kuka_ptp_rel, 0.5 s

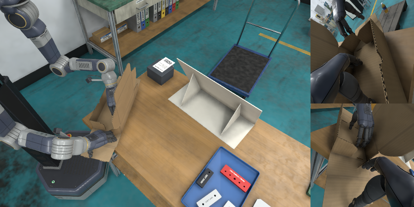R joints 11 3 8 104 37 -91 -66, 406 -194 883, 3 4 -100, 61 79 6, 96, tips 15 -12 123, 20 99 125, 4 106 125, -13 106 121, -28 104 102. L joints 3 14 -20 90 35 -77 -68, 447 17 865, 18 0 -98, -15 99 -3, 96, tips 16 11 122, 21 -100 126, 4 -106 125, -13 -107 122, -28 -105 102. Torso joints 660. Base. Camera 667 -589 1708, -2 61 -79, 100 3 0

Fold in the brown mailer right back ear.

R: PTP_REL {A1 -0.34, A2 -1.09, A3 -0.31, A4 1.20, A5 -0.58, A6 0.94, A7 1.41}
R: SET_index({index_x 0.2, index_y -2.8, index_z 1.0})
L: GRIP(85.0)
L: SET_little({little_x -0.1, little_y 5.4, little_z 2.4})
